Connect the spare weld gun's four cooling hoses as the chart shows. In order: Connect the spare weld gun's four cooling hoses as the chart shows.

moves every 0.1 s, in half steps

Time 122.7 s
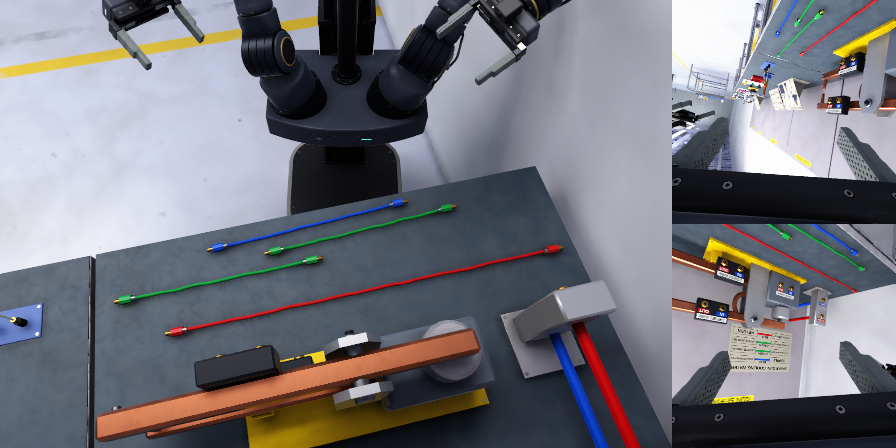C565 R426652405563543436564519575110e439635501 L556651400420540456552509415110e600647502

hold
B501496503
B505486511
B511472520
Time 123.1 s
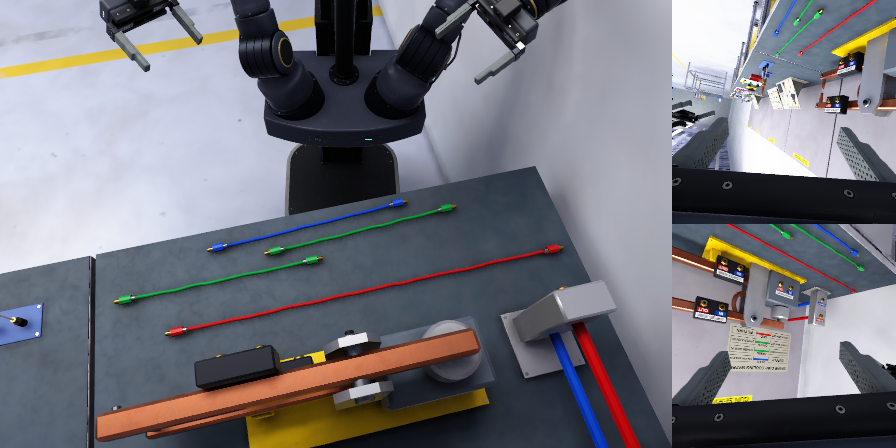C565 R425651402565543437562519576110e437635499 L555651400421540454554509416110e597647502

B516460529
B519451536
B521446541
B521446540
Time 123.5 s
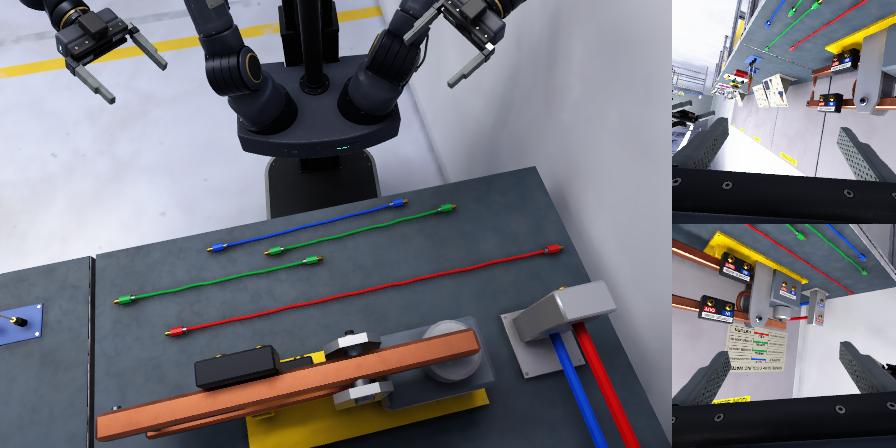C565 R411652384571543445553518583110e415635484 L540651397427540445563509423110e574647503

B520449538
B517456533
B514465527
B509478517
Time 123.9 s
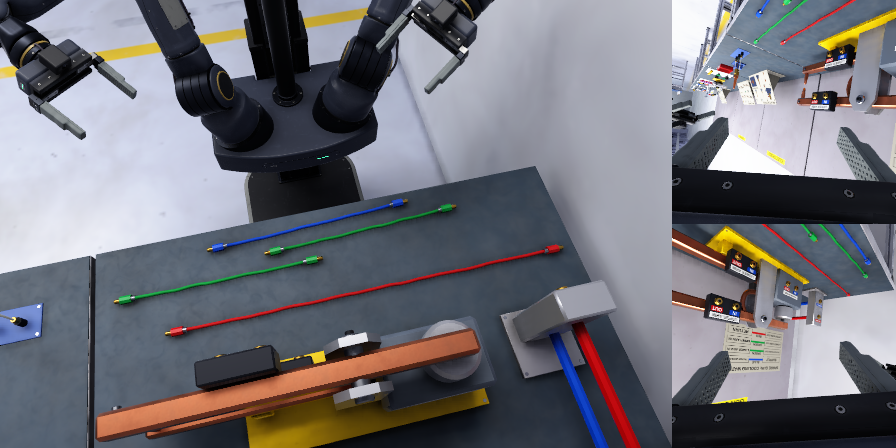C565 R402652368576543452545518587110e395635466 L529651392432540439570509429110e552647502

hold
hold
hold
hold
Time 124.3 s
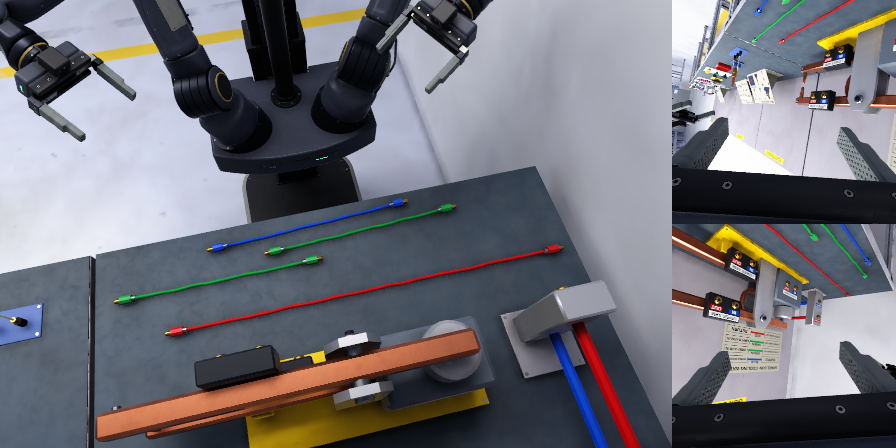C565 R403651368576543452545519587110e394635464 L530651393432540438570509429110e549647501

hold
hold
hold
R505514496501498508460 L501514497504502492460
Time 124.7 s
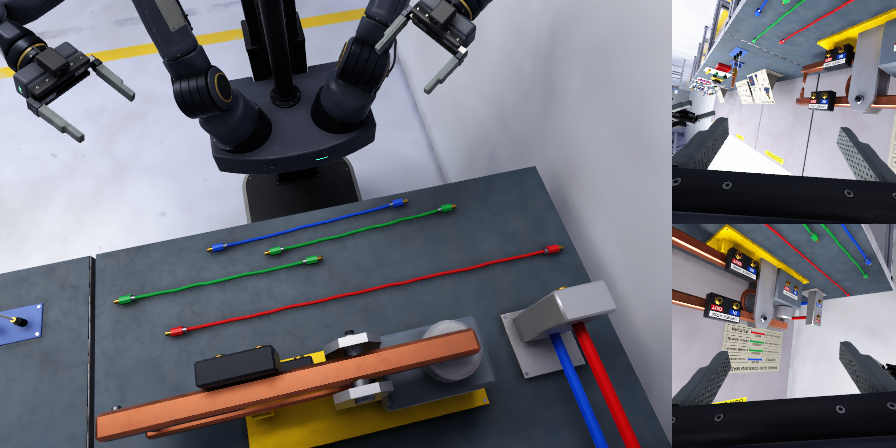C565 R403652367576544452545519588110e394635464 L530652392432541439570509429110e549647501

R510530492502496518460 L500532494509504484460
R517552488506494530460 L500552489514506474460
R522570484507494540500 L502570489519510464460
R526582483508492548460 L504582486523512456460
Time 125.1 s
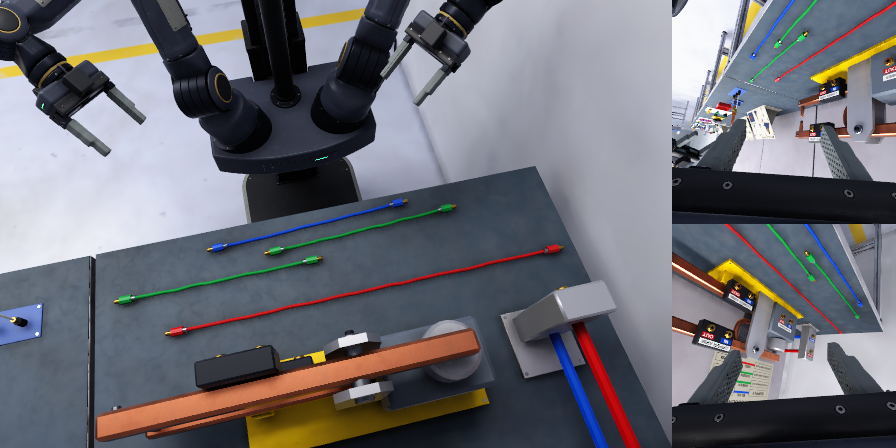C565 R407664364565563457535525590079e394634463 L530664390441562449567502426070e548643496

R527586480509492550460 L505588483526512453460
R525586481510492552460 L507588485526512453460
R525586481510490552460 L507588485525512451500
R525584481508490552500 L508586487525512451500
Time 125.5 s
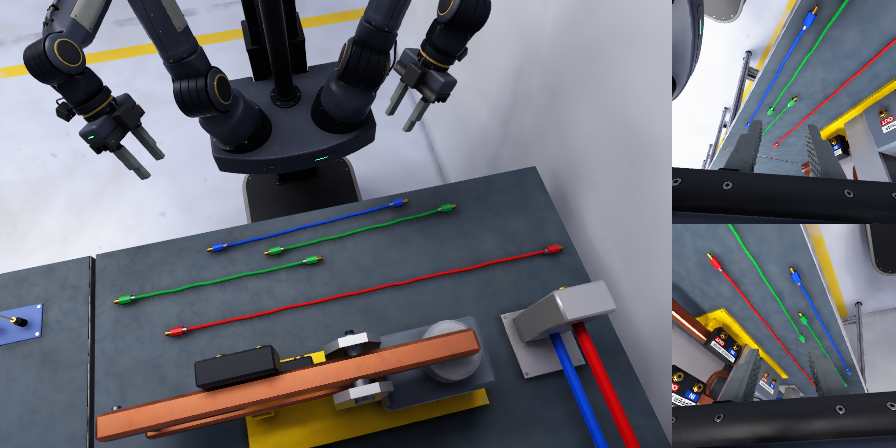C565 R413684360538586467518529594040e395632458 L532684387464588468559494419036e547636485

R523582481508490552500 L508584487525512451500
R521580482510492552500 L508582487524510454500
R522580479509492550500 L510580486524510454500
R522582479508490552500 L510582486525512451500
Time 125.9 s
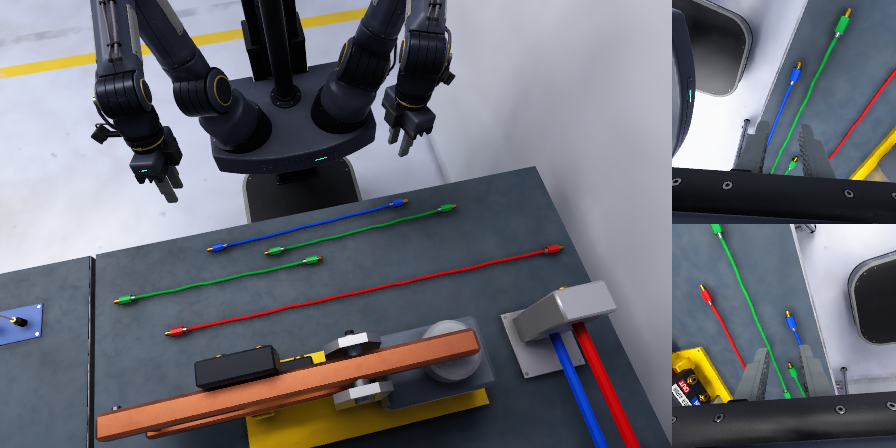C565 R417699356509596474502526596030e394629446 L533700384492599485550491414030e546631470

R521580482510490552500 L510578486525512451500
R521576482509492550500 L510574486524512454500
R521574480507490551500 L507574485524512454500
R524574477508490552500 L510576486526512453500e458502375
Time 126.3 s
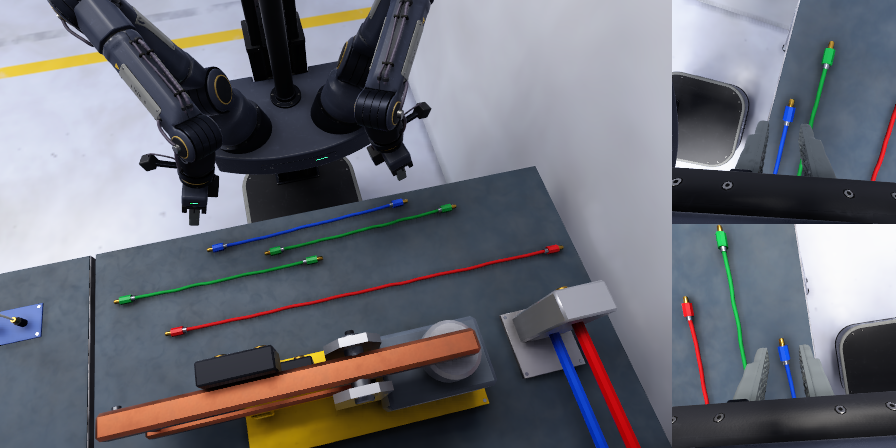C565 R423719351468593480484515598030e390631417 L536719380532595506537493407030e542629446

R524570477507490551500 L510570486524512454500
R523566481506490547500 L508564487523512456500
R520560485505492545500 L506560487520510459500
R515544488504494535500 L505544490515508469500
